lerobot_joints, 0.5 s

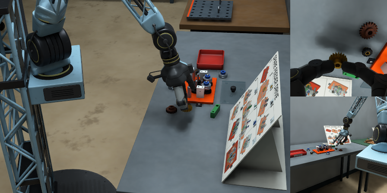R joints 61 21 35 131 -27 19 -81, 537 -258 75, 25 -7 -97, 24 97 -1, 13, tips 0 -20 159, 30 113 166, 0 16 161, -30 114 165. Torso joints 471. Camera 207 -1664 949, 11 86 -50, 99 -16 -5
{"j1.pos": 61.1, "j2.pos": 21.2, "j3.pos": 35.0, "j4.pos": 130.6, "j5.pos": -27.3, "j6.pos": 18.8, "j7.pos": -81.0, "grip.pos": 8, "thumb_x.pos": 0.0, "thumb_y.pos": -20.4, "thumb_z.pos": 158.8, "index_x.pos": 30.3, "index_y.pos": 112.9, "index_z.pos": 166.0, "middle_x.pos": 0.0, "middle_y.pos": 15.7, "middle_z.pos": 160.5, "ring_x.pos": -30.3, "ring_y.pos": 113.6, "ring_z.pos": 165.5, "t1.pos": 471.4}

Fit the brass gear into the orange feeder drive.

{"j1.pos": 42.8, "j2.pos": 16.8, "j3.pos": 31.2, "j4.pos": 131.2, "j5.pos": -27.5, "j6.pos": 21.3, "j7.pos": -61.5, "grip.pos": 0, "thumb_x.pos": 0.0, "thumb_y.pos": -7.9, "thumb_z.pos": 151.3, "index_x.pos": 30.3, "index_y.pos": 110.0, "index_z.pos": 168.0, "middle_x.pos": 0.0, "middle_y.pos": -2.8, "middle_z.pos": 150.0, "ring_x.pos": -30.3, "ring_y.pos": 110.6, "ring_z.pos": 167.8, "t1.pos": 471.4}
